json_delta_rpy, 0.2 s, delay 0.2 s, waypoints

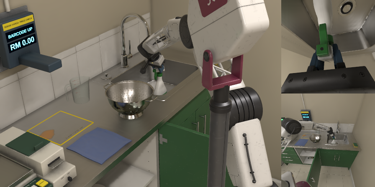R 1077 102 997, 35 -36 -87, 71 70 0, 24. Camera -933 534 1909, 88 -14 -46, -18 -98 -4

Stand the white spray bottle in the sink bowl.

{"arm": {"position": {"x": 0.2, "y": -0.4, "z": -3.3}, "rotation": {"roll": -0.1, "pitch": 0.1, "yaw": 0.0}, "grip": 0.00}}
